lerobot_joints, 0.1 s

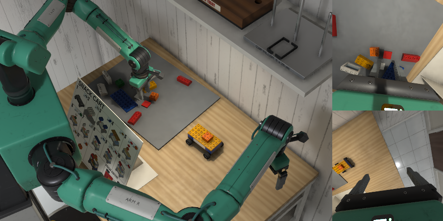R joints 96 55 -93 83 -87 92 -152, 654 -412 321, 0 0 -100, 0 -100 0, 110. L joints 87 51 -118 111 77 -63 4, 502 264 86, 0 0 -100, -86 -52 1, 38. Torso joints 729. Base. Camera 117 -1002 1580, 22 59 -78, 90 -42 -6
{"right_j1.pos": 96.2, "right_j2.pos": 55.1, "right_j3.pos": -93.0, "right_j4.pos": 82.9, "right_j5.pos": -86.8, "right_j6.pos": 92.4, "right_j7.pos": -152.2, "right_grip.pos": 100, "left_j1.pos": 87.5, "left_j2.pos": 51.0, "left_j3.pos": -117.7, "left_j4.pos": 110.9, "left_j5.pos": 77.0, "left_j6.pos": -62.8, "left_j7.pos": 4.4, "left_grip.pos": 34, "t1.pos": 728.9, "forward.pos": 0.0, "left.pos": 0.0, "turn_left.pos": 0.0}

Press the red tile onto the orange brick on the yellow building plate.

{"right_j1.pos": 96.3, "right_j2.pos": 55.1, "right_j3.pos": -93.0, "right_j4.pos": 83.0, "right_j5.pos": -86.8, "right_j6.pos": 92.5, "right_j7.pos": -152.2, "right_grip.pos": 100, "left_j1.pos": 86.3, "left_j2.pos": 50.5, "left_j3.pos": -118.6, "left_j4.pos": 109.9, "left_j5.pos": 75.7, "left_j6.pos": -61.2, "left_j7.pos": 5.0, "left_grip.pos": 34, "t1.pos": 728.5, "forward.pos": 0.0, "left.pos": 0.0, "turn_left.pos": 0.0}
